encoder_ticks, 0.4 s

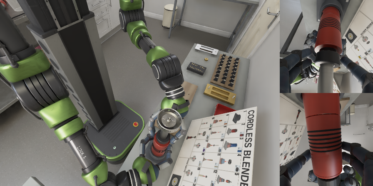R joints 14 8 49 -84 70 -38, 475 -81 899, -11 98 -14, -99 -11 0, 53, tips 0 -36 145, 12 35 146, -12 35 146. L joints -30 -7 102 -6 -42 -120, 471 -71 954, 13 -62 -78, 98 22 -2, 58, tips 0 38 145, 12 -37 147, -12 -37 147. Torso joints 772. Base. Camera 521 -265 1434, -38 47 -79, 78 63 0
2208,2142,2604,1090,2842,1611,53,0,-36,145,12,35,146,-12,35,146,1707,1972,3203,1976,1567,686,58,0,38,145,12,-37,147,-12,-37,147,772,0,0,2048

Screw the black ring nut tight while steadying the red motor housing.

2178,1975,2795,1260,2613,1574,38,0,-19,141,12,22,144,-12,21,144,1497,1999,3176,1482,1219,1396,60,0,39,145,12,-38,147,-12,-38,147,772,0,0,2048
